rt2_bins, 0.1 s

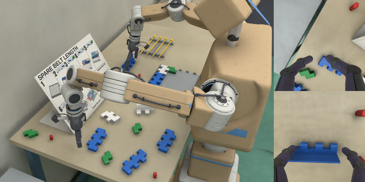R 541 -396 896, 12 -1 -99, 6 100 0, 108, tips 0 -63 146, 0 62 147. L 511 278 938, 0 0 -100, 50 -86 0, 29, tips 0 23 146, 0 -23 146. Base. Camera 20 990 1830, 26 -75 -61, -94 -33 0

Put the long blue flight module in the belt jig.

0 128 128 126 128 128 128 36 128 128 128 128 128 128 128 128 128 128 128 128 195 128 128 128 128 128 128 128 128 128
